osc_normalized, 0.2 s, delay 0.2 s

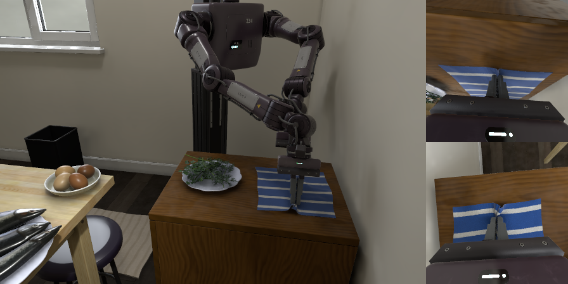R 731 -275 706, 26 -25 -93, -70 -71 0, 3. L 603 -152 707, 37 -37 -85, 71 71 0, 2. Camera 1173 -858 1192, -75 52 -41, 56 83 0

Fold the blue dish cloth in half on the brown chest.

[0.005, 0.015, 0.079, 0.026, -0.018, -0.002, 0.89, 0.010, 0.015, 0.078, 0.017, -0.023, 0.000, 0.99]
